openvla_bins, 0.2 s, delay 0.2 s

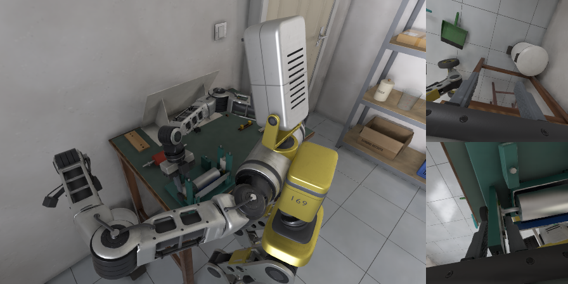R -105 158 883, 16 86 48, 73 -43 53, 27. L -375 211 765, -3 76 65, -68 -49 55, 60. Base. Camera 805, 2 -76 -65

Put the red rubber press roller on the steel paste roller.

128 124 125 128 128 128 63 128 128 128 128 128 128 140 128 128 128
